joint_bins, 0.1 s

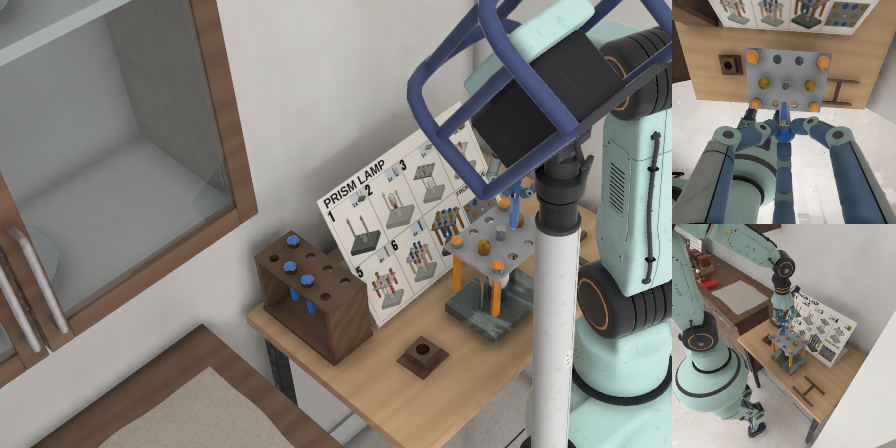R joints 16 -4 128 2 52 92, 312 -86 1110, 0 1 -100, -33 -94 -1, 18, tips 0 -16 146, 15 8 146, -15 9 146. Torso joints 320. Base. Camera -539 819 2231, 61 -38 -70, -59 -80 -9

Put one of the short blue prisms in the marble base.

131 132 133 128 119 125 6 128 128 128 128 128 128 128 128 128 128 128 128 128
